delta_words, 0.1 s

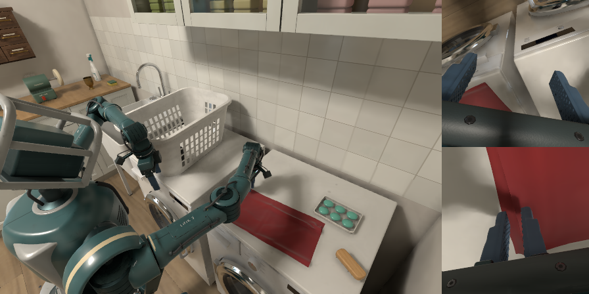R 79 737 700, -4 100 -1, -58 -3 -81, 15. L -286 570 613, 10 100 2, -18 0 98, 86. Camera 1614, -4 58 81, 100 7 0

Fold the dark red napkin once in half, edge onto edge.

R down 5 tipaway 0 L right 0
